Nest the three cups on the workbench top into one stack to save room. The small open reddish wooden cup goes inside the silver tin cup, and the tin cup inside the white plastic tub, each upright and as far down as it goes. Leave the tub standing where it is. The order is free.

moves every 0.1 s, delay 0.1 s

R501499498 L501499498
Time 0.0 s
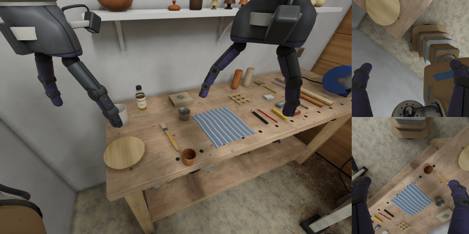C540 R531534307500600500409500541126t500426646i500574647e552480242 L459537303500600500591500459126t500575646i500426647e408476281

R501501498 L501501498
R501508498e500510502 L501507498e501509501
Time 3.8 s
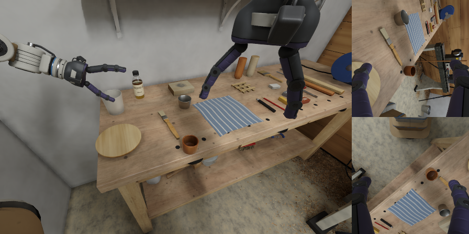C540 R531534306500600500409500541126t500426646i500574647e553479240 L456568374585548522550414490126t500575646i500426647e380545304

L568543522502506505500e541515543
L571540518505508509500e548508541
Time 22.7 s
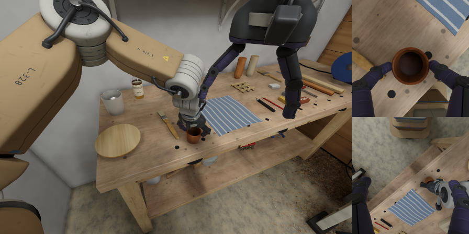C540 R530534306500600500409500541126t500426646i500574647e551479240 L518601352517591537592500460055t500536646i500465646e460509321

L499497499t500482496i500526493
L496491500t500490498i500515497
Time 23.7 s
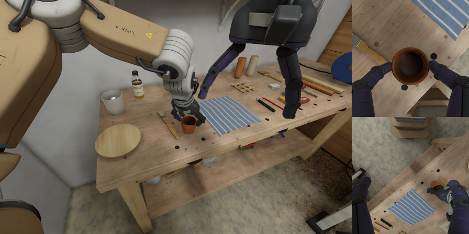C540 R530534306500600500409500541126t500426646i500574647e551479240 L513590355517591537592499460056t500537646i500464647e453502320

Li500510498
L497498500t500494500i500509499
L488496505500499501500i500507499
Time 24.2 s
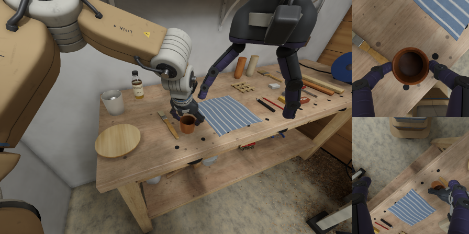C540 R530534306500600500409500541126t500426646i500574647e551479240 L509589357516591537592500461056t500537646i500464647e448502320

L458488519500496500500i500506499
L455487522500496500500e463503503
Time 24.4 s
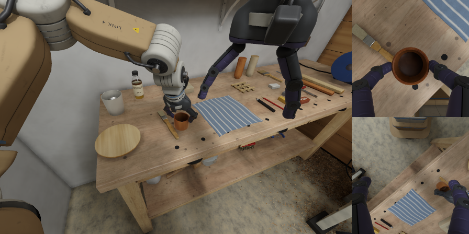C540 R530534306500600500409500541126t500426646i500574647e551479240 L501587361515591538593500463056t500537646i500464647e440501321

L455487522500496501500i500507499e464505502
L457488522500496501500t500494499i500508499e466508502
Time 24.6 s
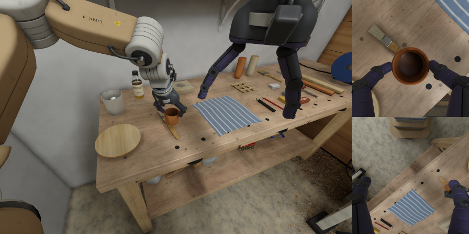C540 R530534306500600500409500541126t500426646i500574647e551479240 L491584366514591538594500466056t500537646i500464647e432502321

L456487522501495500500e467509501
L455488522501495500500
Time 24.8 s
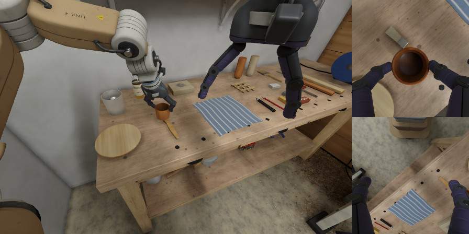C540 R531534305500600500409500541126t500426646i500574647e551479240 L482582371513592538595500468056t500537646i500464647e424504321

L454487522500495501500
L456487522500496501500
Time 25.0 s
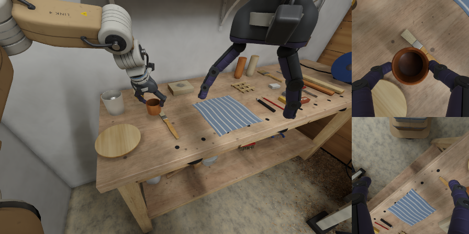C540 R531534305500600500409500541126t500426646i500574647e552479240 L469579378511592539596500473056t500537646i500464647e418504320

L457487521501496501500e480509498
L456487521501495500500e482509498
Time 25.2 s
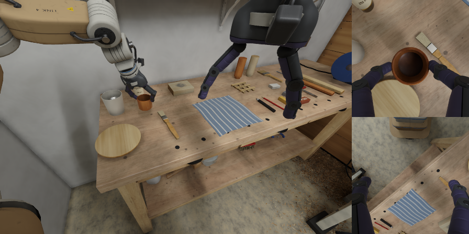C540 R531534305500600500409500541126t500426646i500574647e552479240 L462578382510592539597500474056t500537646i500464647e413506319

L455488521500495500500e488504497
L455487522500496501500
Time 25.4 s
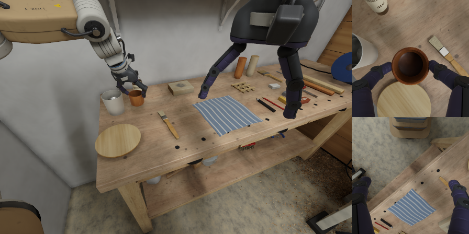C540 R531534305500600500409500541126t500426646i500574647e552479240 L452575387509591539598499478056t500537646i500464647e410507318

L460488520501496501500
L470490515501497501500
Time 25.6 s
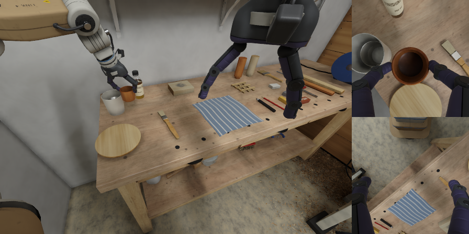C540 R531534305500600500409500541126t500426646i500574647e552479240 L441572393508592539598500481056t500537646i500464647e409507318

L480492509501498501500
L490495504
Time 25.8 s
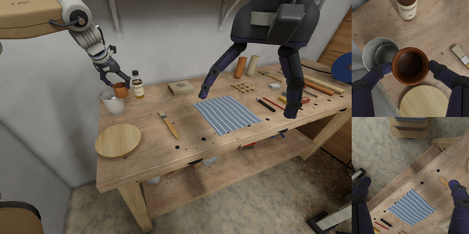C540 R531534305500600500409500541126t500426646i500574647e552479240 L436571395507592540598500483056t500537646i500464647e409507318

hold
hold
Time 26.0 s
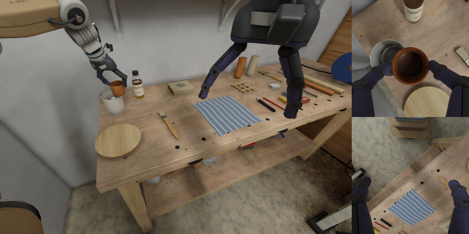C540 R531534305500600500409500541126t500426646i500574647e552479240 L435571396507591540599500483056t500537646i500464647e409507318

hold
hold
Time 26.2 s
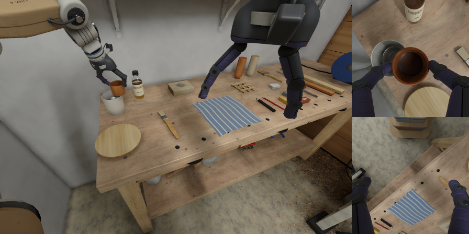C540 R531534305500600500409500541126t500426646i500574647e552479240 L435571396506591540599501483056t500537646i500464647e409507318

hold
hold
L501498497
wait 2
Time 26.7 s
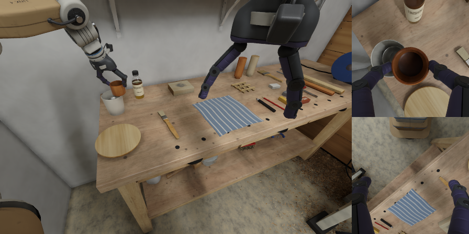C540 R531534305500600500409500541126t500426646i500574647e552479240 L435571395506591540599501483056t500537646i500464647e408507318

hold
hold
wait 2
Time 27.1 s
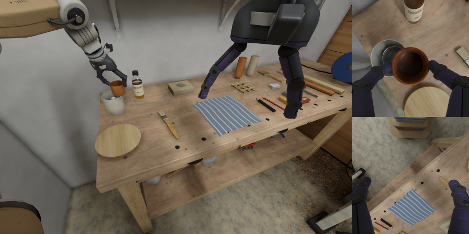C540 R531534305500600500409500541126t500426646i500574647e552479240 L435571395506591540599501483056t500537646i500464647e409507318

hold
hold
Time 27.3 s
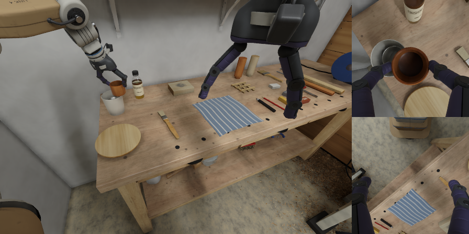C540 R531534305500600500409500541126t500426646i500574647e552479240 L435571395506591540599501483056t500537646i500464647e409507318

L491500503500500499500
L481502508500500498500
